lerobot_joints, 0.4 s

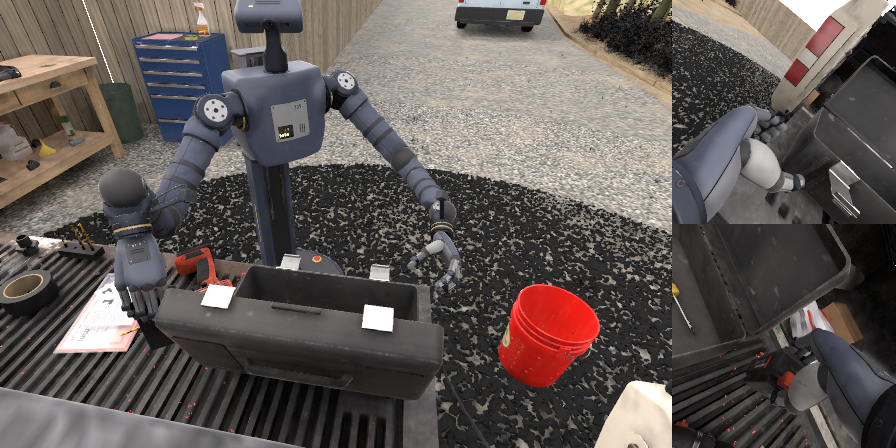R joints 34 43 16 97 35 -101 -4, 536 -517 193, 0 -6 -100, 99 -15 1, 41, tips 16 18 124, 21 74 126, 4 74 125, -12 72 122, -27 70 109. L joints 48 21 -46 63 101 -26 21, 713 22 102, 6 -95 -29, -100 -6 0, 70, tips 15 -4 125, 21 -89 125, 4 -89 125, -13 -90 122, -28 -92 108. Torso joints 655. Camera 1073 -499 702, -65 46 -60, 58 82 0
{"right_j1.pos": 33.6, "right_j2.pos": 42.6, "right_j3.pos": 15.6, "right_j4.pos": 96.5, "right_j5.pos": 34.6, "right_j6.pos": -100.9, "right_j7.pos": -3.9, "right_grip.pos": 42, "right_thumb_x.pos": 15.6, "right_thumb_y.pos": 17.9, "right_thumb_z.pos": 124.3, "right_index_x.pos": 20.8, "right_index_y.pos": 73.6, "right_index_z.pos": 125.8, "right_middle_x.pos": 3.8, "right_middle_y.pos": 73.6, "right_middle_z.pos": 124.9, "right_ring_x.pos": -12.3, "right_ring_y.pos": 72.2, "right_ring_z.pos": 121.8, "right_little_x.pos": -27.4, "right_little_y.pos": 70.4, "right_little_z.pos": 109.3, "left_j1.pos": 47.9, "left_j2.pos": 21.0, "left_j3.pos": -46.5, "left_j4.pos": 63.0, "left_j5.pos": 100.9, "left_j6.pos": -26.1, "left_j7.pos": 20.8, "left_grip.pos": 73, "left_thumb_x.pos": 15.3, "left_thumb_y.pos": -4.1, "left_thumb_z.pos": 124.7, "left_index_x.pos": 20.8, "left_index_y.pos": -89.3, "left_index_z.pos": 125.1, "left_middle_x.pos": 3.7, "left_middle_y.pos": -89.1, "left_middle_z.pos": 125.2, "left_ring_x.pos": -12.6, "left_ring_y.pos": -89.7, "left_ring_z.pos": 121.9, "left_little_x.pos": -27.8, "left_little_y.pos": -91.6, "left_little_z.pos": 108.4, "t1.pos": 654.6}

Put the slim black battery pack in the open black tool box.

{"right_j1.pos": 34.7, "right_j2.pos": 40.0, "right_j3.pos": 11.4, "right_j4.pos": 113.5, "right_j5.pos": 31.0, "right_j6.pos": -106.4, "right_j7.pos": 10.0, "right_grip.pos": 27, "right_thumb_x.pos": 17.3, "right_thumb_y.pos": 49.2, "right_thumb_z.pos": 116.1, "right_index_x.pos": 20.3, "right_index_y.pos": 52.3, "right_index_z.pos": 120.5, "right_middle_x.pos": 4.0, "right_middle_y.pos": 67.8, "right_middle_z.pos": 123.1, "right_ring_x.pos": -12.2, "right_ring_y.pos": 67.0, "right_ring_z.pos": 120.4, "right_little_x.pos": -27.3, "right_little_y.pos": 69.6, "right_little_z.pos": 109.2, "left_j1.pos": 47.0, "left_j2.pos": 28.0, "left_j3.pos": -47.7, "left_j4.pos": 72.3, "left_j5.pos": 98.4, "left_j6.pos": -25.8, "left_j7.pos": 28.8, "left_grip.pos": 73, "left_thumb_x.pos": 15.4, "left_thumb_y.pos": -4.1, "left_thumb_z.pos": 124.8, "left_index_x.pos": 20.9, "left_index_y.pos": -90.1, "left_index_z.pos": 125.7, "left_middle_x.pos": 3.8, "left_middle_y.pos": -89.3, "left_middle_z.pos": 125.2, "left_ring_x.pos": -12.6, "left_ring_y.pos": -89.9, "left_ring_z.pos": 121.9, "left_little_x.pos": -27.6, "left_little_y.pos": -91.0, "left_little_z.pos": 108.3, "t1.pos": 655.0}
